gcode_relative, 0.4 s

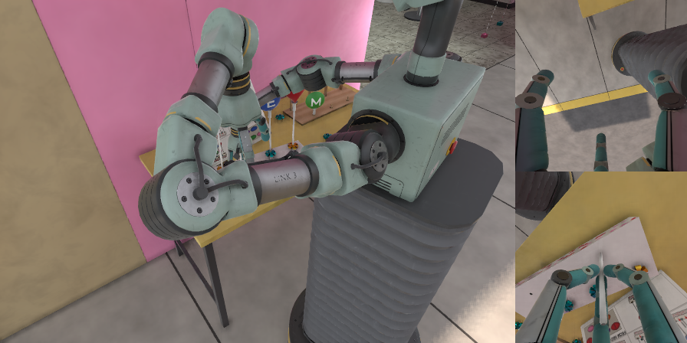R 574 18 125, 2 0 -100, 99 10 2, 7, tips 0 -12 147, 10 7 147, -9 6 146. L 240 337 545, 0 1 -100, 0 -100 -1, 142, tips 0 82 147, 71 -41 147, -71 -41 147. Base. Camera -166 721 988, 51 -55 -66, -75 -66 -4

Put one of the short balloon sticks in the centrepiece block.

T1 G91 G1 X-0.1 Y0.1 Z6.7 A0.0 B0.0 C0.0 S7.4
